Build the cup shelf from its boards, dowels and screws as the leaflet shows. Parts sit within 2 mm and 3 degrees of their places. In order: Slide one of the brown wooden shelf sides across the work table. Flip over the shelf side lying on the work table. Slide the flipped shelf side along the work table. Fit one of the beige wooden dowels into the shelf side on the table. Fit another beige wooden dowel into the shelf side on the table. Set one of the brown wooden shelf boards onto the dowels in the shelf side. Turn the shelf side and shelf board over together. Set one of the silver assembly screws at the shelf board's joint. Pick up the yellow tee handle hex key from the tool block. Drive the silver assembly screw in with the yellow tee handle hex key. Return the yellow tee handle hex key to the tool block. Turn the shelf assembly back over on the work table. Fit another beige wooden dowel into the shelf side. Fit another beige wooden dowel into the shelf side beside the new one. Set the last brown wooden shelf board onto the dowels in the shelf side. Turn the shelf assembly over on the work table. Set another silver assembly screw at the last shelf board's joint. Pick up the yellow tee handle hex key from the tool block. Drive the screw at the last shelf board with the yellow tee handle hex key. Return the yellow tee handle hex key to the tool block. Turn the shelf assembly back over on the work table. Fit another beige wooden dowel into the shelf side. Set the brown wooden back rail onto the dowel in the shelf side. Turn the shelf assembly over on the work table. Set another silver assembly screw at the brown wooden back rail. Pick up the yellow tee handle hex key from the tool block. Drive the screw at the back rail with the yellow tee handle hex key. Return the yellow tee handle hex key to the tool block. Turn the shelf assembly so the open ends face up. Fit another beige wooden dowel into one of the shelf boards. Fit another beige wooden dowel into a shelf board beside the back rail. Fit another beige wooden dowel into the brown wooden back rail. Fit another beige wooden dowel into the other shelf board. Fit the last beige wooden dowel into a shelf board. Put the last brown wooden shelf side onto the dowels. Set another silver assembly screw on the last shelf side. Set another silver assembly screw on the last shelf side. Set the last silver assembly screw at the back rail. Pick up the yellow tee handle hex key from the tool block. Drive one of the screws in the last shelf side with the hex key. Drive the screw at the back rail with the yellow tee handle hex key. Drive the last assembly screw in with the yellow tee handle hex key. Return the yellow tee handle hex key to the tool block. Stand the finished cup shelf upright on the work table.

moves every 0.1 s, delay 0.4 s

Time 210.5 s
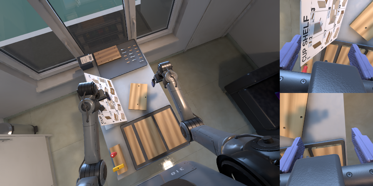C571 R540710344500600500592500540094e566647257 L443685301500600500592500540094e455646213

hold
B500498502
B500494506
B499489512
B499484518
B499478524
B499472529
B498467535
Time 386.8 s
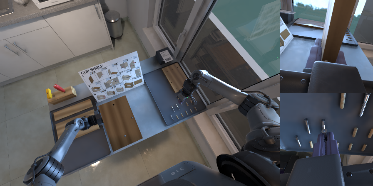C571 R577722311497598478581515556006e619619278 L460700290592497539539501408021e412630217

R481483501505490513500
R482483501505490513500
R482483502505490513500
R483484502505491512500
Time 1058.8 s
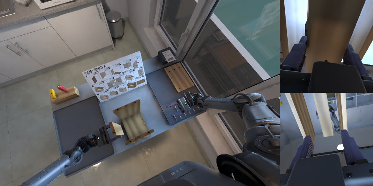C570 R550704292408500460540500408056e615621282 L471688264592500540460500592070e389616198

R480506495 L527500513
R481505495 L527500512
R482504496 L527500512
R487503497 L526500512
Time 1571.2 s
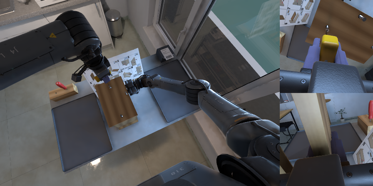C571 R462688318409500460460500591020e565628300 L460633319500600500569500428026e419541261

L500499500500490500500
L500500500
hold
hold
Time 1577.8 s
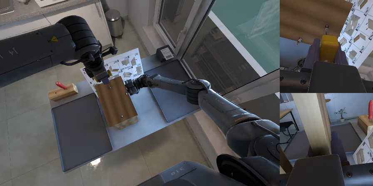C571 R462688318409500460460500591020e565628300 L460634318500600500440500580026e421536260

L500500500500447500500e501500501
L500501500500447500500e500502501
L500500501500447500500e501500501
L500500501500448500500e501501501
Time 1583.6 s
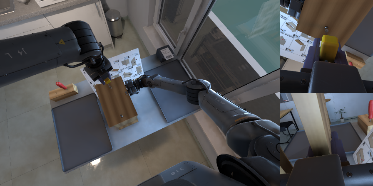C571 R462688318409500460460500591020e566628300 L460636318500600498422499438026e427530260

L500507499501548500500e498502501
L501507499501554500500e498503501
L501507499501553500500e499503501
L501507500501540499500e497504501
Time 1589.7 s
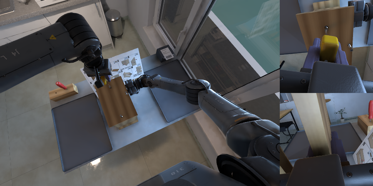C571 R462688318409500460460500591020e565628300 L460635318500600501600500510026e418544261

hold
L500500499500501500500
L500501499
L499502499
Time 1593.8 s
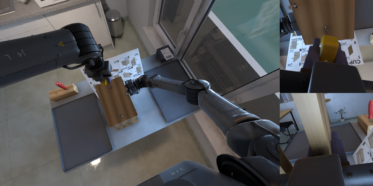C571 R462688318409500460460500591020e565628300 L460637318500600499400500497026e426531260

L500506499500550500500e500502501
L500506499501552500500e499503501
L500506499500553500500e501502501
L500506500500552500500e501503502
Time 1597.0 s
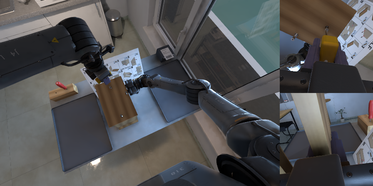C571 R462688318409500460460500591020e565627300 L460635318500600500425500566026e421537260

L501500500500448500500e501500500
L500500500500448500500e500500500
L500499500500447500500e502497500
L500499500500447500500e501499500
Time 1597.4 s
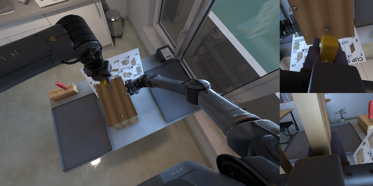C571 R462688318409500460460500591020e565627300 L460635318500600500401500490026e418543261

L500500500500447500500e500500500
L500500501500447500500e500500501
L500500501500447500500e501500500
L500500500500447500500e500501500
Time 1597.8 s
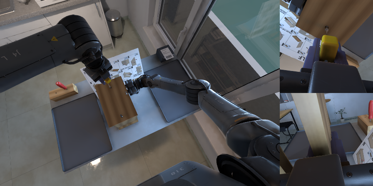C571 R462688318409500460460500591020e565628300 L460635318500600500439500421026e419542261

L500499499500447499500e499500500
L499499500500447499500e499499500
L499501500499447500500e501498500
L499501500500448500500e500501500
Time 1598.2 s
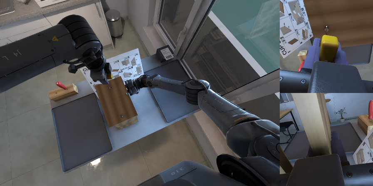C571 R462688318409500460460500591020e565628300 L460635318500600500516500401026e419543261

L499500501500448500500e500499499
L499500500500451500500
L500499500500469500500e499502500
hold
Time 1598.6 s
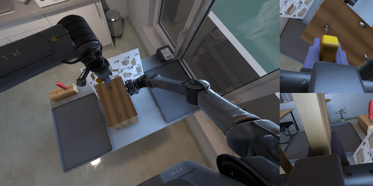C571 R462688318409500459459500591020e565628300 L460636318500600500583500445026e419542261

hold
L500500500500500500500
hold
hold
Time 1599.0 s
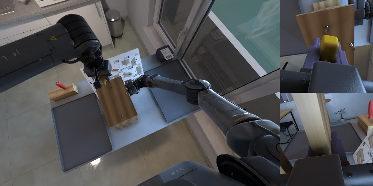C571 R462688318409500460460500591020e565628300 L460635318500600500600500508026e418543261

hold
hold
hold
hold
hold
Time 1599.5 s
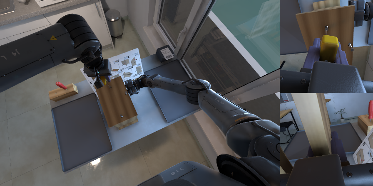C571 R462688318409500460460500591020e565628300 L460635318500600500600500509026e418543261

hold
hold
L500499500500499500500
L500500500
L500501500
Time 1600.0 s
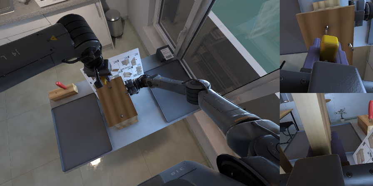C571 R462688318409500460460500591020e565627300 L460635318500600500600500509026e418543261

L500502500
L501502500
L501503499
L500503499
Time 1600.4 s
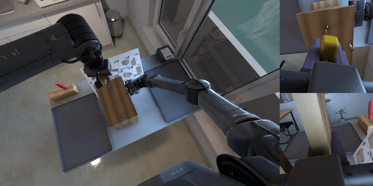C571 R462688318409500460460500591020e565627300 L460635318500600500600500510026e418543261

L500503500
hold
hold
hold
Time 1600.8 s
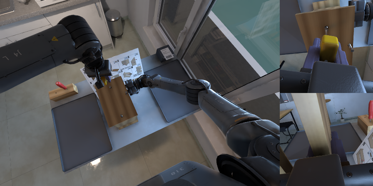C571 R462688318409500460460500591020e565628300 L460636318500600500600500510026e418543261

L500503499
L500506499500504500500
L500506499500521500500
L500507499500540500500
L500507499500549500500e507490500
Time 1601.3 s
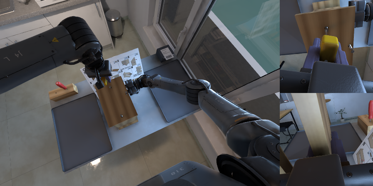C571 R462688318409500460460500591020e565628300 L460637318500600500600500510026e418544261

L501507499500551501500
L501507499500552501500
L500507499501550500500e508490500
L500507499501539500500
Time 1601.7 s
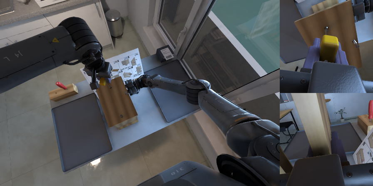C571 R462688318409500460460500591020e565628300 L460637318501600500598499479026e419542261

L500507499501526500500
L500507499501520501500
L500507499501518501500
L500507499500519500500
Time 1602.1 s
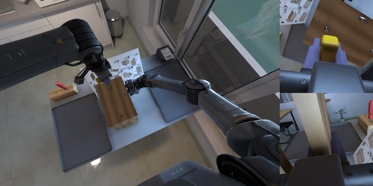C571 R462688318409500460460500591020e565628300 L460637318501600499558499419026e423537261

L500507499500519500500
L500507499501519500500
L500507499501519500500
L500507499501519500500e505496500
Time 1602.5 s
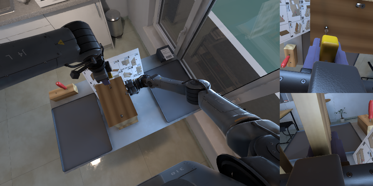C571 R462688318409500460460500591020e565628300 L460637318500600499530499405026e424534261

L500507500501519501500
L500507500501519501500
L500507500501521500500e499503502
L500506500501533500500
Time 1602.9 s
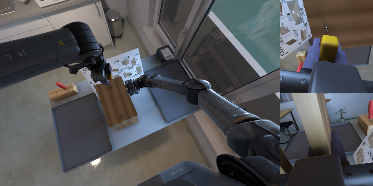C571 R462688318409500460460500591020e565628300 L460637318501600499505499400026e425533260

L500506500501545500500e499504501
L500506500501551500500
L500506500501552500500e498503501
L501506500501553500500e495506502
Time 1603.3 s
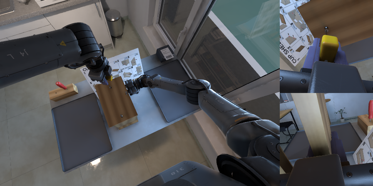C571 R462688318409500460460500591020e565627300 L460637318500600499478499402026e427531260

L501506500501553500500
L500506500501552499500e499502500
L500506499501552499500e495505500
L500506499501552499500
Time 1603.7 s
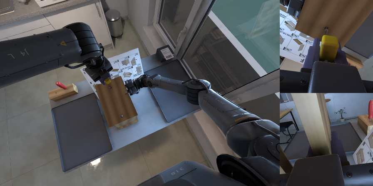C571 R462688318409500460460500591020e565627300 L460637318500600499420499440026e427531260

L500506500501553500500e498502501
L501506500501553500500
L500506499501552499500e498502500
L500506499501552499500e496505500
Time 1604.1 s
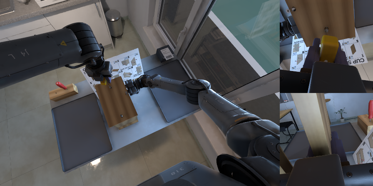C571 R462688318408500460460500592020e565628300 L460637318500600499401500511026e427532260

L500506499500553500500e499503501
L501506500500553500500e500503502
L500506500500552500500e498505501
L500506499500552499500
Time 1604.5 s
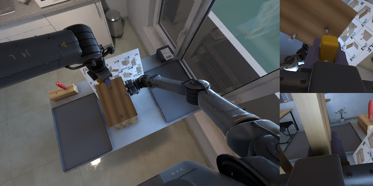C571 R462688318408500460460500592020e565628300 L460638318499600499436500577026e427531260

L500506499500549499500
L500506499501532500500
hold
hold
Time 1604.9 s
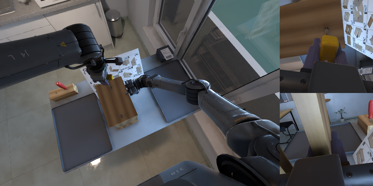C571 R462688318408500460460500592020e565628300 L460638318499600500507500600026e427532260

hold
L501503499500501500500
L501500499500499500500
L501497499
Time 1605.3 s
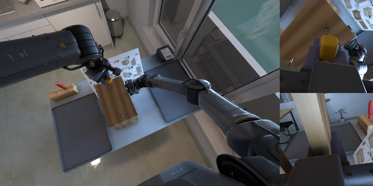C571 R462688318408500460460500592020e566628300 L460637318500600500550500587026e428529259

L501493500500496500500
L501494500499477500500
L500498500500457500500
L500500500500449500500
L500500500500448500500
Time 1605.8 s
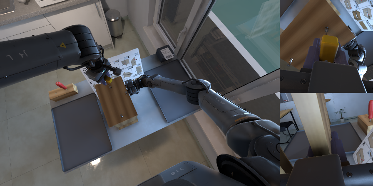C571 R462688318409500460460500591020e566627300 L460637318500600501549499587026e428528259

L500500500500448500500
L500500500500448500500
L500500500500447500500
L501500500500447500500
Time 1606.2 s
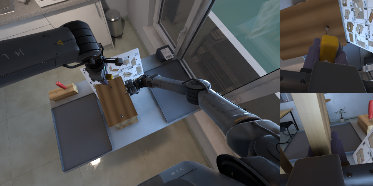C571 R462688318409500460460500591020e565627300 L460635318500600500496500600026e425532260

L500500500500447500500
L500501500500447500500e496510502
L500501500500448501500e500502501
L500500501500448501500e501501501
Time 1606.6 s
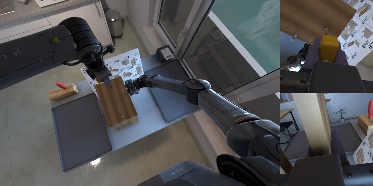C571 R462688318409500460460500591020e565627300 L460635318500600500425500566026e421539261

L500499501500447500500e501500500
L500499500500447500500e500500500
L500500500500447500500e500499500
L500501501500447500500e501498500
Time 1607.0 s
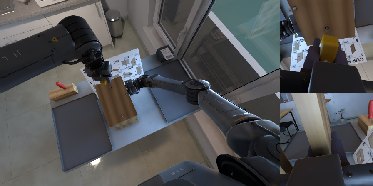C571 R462688318409500460460500591020e565628300 L460636318500600500400500491026e419543261

L500500500500448500500e500500500
L500499500500447500500e500499500
L500500500500447500500e500500500
L500500500500447500500e500500500
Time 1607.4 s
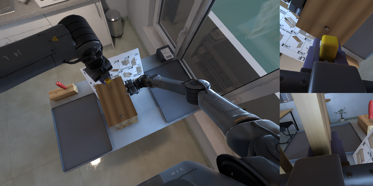C571 R462688318409500460460500591020e565628300 L460636318500600500439500421026e419543261

L499500500500447500500e499501500
L499500500500447500500e499500499
L500501500500447500500e499501500
L500500500500448500500e500500500
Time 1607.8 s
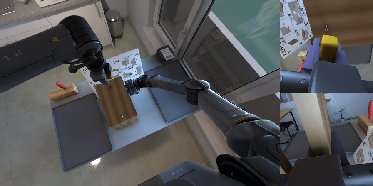C571 R462688318409500460460500591020e565628300 L460636318500600500516500401026e419543261

L499499500500448500500e499501499
L500500499500451499500
L500500500500469499500
hold
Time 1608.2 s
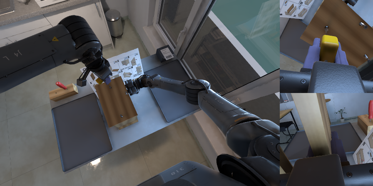C571 R462688318409500460460500591020e565627300 L460636318500600500583500444026e419543261

L500499500
hold
hold
L500500500
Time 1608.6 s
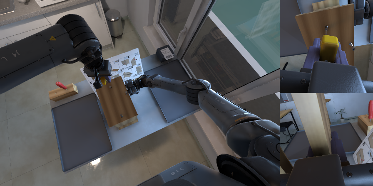C571 R462688318409500460460500591020e565627300 L460636318501600500600499507026e417545261

L500501500
L500502500
L500502500
L500502500e502497501
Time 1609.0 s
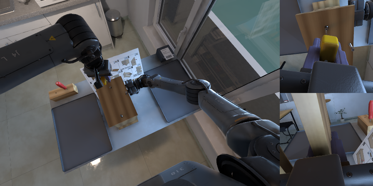C571 R462688318409500460460500591020e565627300 L460635318501600500600499508026e417545261

L500503500
L501503500
L501503500
L501502499500500500500
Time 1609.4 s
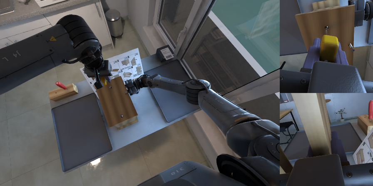C571 R462688318409500460460500591020e565628300 L460636318501600500600499508026e417546261

hold
hold
L500503500
L500506500499503500500
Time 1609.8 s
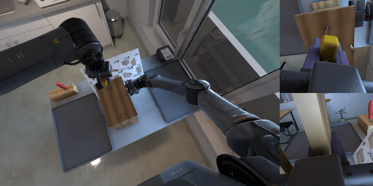C571 R462688318409500460460500591020e565628300 L460638318500600501600500508026e418546262

L500506500500522500500
L500507499500543500500
L500507500500553500500e506490499
L500507499501553500500
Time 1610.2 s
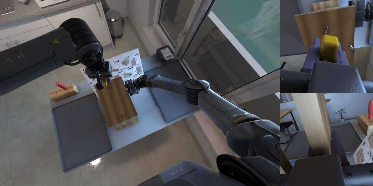C571 R462688318409500460460500591020e565628300 L460638318500600501600500508026e418546262

L500506499501541500500
L500506499501528501500
L500507500501522501500
L500507500501521500500e504496500
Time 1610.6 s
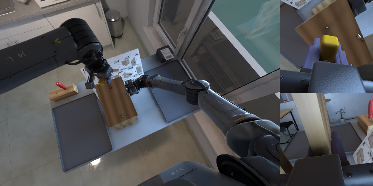C571 R462688318409500460460500591020e565628300 L460638318501600499590499457026e420543262

L500507500501520500500
L500507499501520501500
L500507499501520501500
L500507500501521500500
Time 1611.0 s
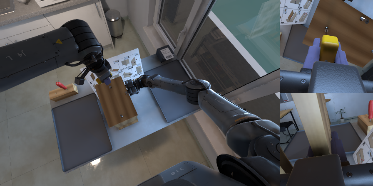C571 R462688318409500460460500591020e565628300 L460638318501600499562499422026e421539261

L500507500501521500500
L500507500501520500500
L500507500501520500500
L500507500501523500500e505495501
